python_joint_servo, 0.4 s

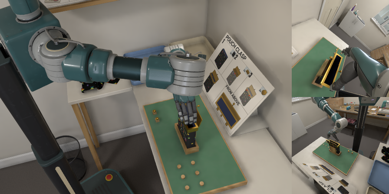R joints 86 48 -116 106 -107 99 -7, 432 -275 233, 0 0 -100, -36 -93 0, 96, tips 15 -19 119, 21 113 120, 4 114 121, -12 115 117, -28 112 97. Torso joints 906. Base. Camera -58 -823 1066, 34 61 -72, 82 -57 -9
arm.servo_j([1.499, 0.843, -2.031, 1.848, -1.861, 1.733, -0.121])
arm.gripper.move(0.096)
arm.move_thumb(0.015, -0.019, 0.119)
arm.move_index(0.021, 0.113, 0.120)
arm.move_middle(0.004, 0.114, 0.121)
arm.move_ring(-0.012, 0.115, 0.117)
arm.move_little(-0.028, 0.112, 0.097)
torso.move(0.906)
base.move(0.000, 0.000, 0.000)

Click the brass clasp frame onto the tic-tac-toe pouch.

arm.servo_j([1.484, 0.837, -2.036, 1.835, -1.871, 1.719, -0.120])
arm.move_thumb(0.015, -0.034, 0.109)
arm.move_index(0.021, 0.128, 0.108)
arm.move_middle(0.004, 0.127, 0.111)
arm.move_ring(-0.013, 0.125, 0.109)
arm.move_little(-0.030, 0.122, 0.087)
